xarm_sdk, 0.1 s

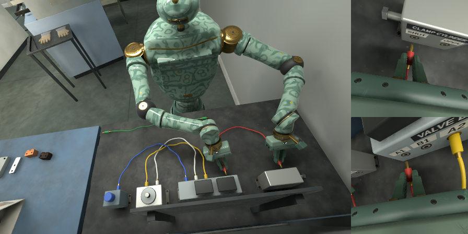R 622 104 53, 52 28 -81, 0 -94 -33, 13. L 621 352 52, 51 1 -86, 0 -100 -1, 13. Base. Camera 825 -45 809, -56 -5 -83, 9 99 -12
right.set_servo_cartesian([621.9, 104.0, 53.0, -157.7, -29.5, -11.7])
right.set_gripper_position(102)
left.set_servo_cartesian([621.0, 352.0, 51.9, -179.7, -30.9, 0.1])
left.set_gripper_position(101)
base.move(0.0, 0.0, 0.0)

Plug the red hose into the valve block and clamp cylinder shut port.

right.set_servo_cartesian([625.5, 103.7, 53.4, -157.7, -29.5, -11.7])
right.set_gripper_position(4)
left.set_servo_cartesian([624.6, 351.6, 53.2, -179.7, -30.9, 0.1])
left.set_gripper_position(1)
base.move(0.1, 0.0, 0.0)
